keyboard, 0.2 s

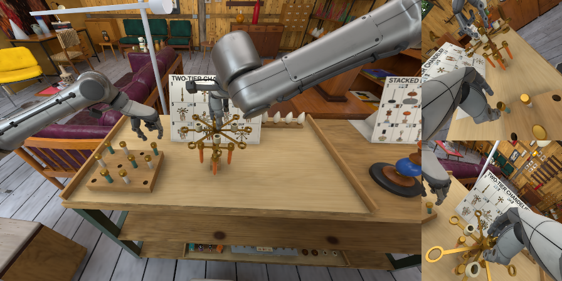R 19 296 417, 2 100 0, -13 1 99, 37, tips 14 24 134, 25 77 135, 7 77 135, -11 43 71. L -221 397 453, 0 100 0, -98 0 -22, 21, tips 14 -25 135, 16 -78 136, 7 -47 80, -11 -44 71. Base. Camera 1334, 0 67 74, 100 0 0

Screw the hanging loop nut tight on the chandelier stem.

R> s1 q22 x1 ring 0 0 1
